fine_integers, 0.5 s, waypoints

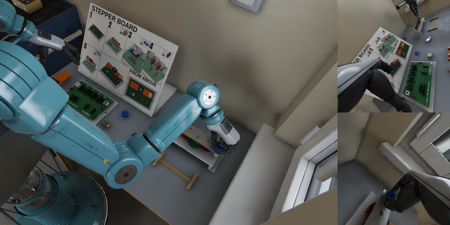R 281 -636 119, 0 0 -100, -32 -95 0, 15, tips 16 25 125, 15 67 126, 7 44 71. L 367 -15 180, 0 0 -100, -59 80 0, 96, tips 15 12 123, 21 -106 124, 4 -106 125. Base. Camera -119 -539 786, 57 12 -81, 31 -95 7
28101,-63639,11907,30972,-5114,-22,1508,1597,2519,12476,1463,6701,12596,652,4354,7127,36675,-1480,17976,-9811,29832,-21,9600,1516,1195,12311,2120,-10565,12424,410,-10618,12530,0,0,0

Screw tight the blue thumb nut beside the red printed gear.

28105,-63654,11898,30976,-5128,-29,511,-198,3308,12433,3199,6035,12551,647,4351,7090,36677,-1482,17973,-9811,29832,-20,9600,1515,1193,12311,2122,-10561,12426,410,-10614,12531,4,-1,0
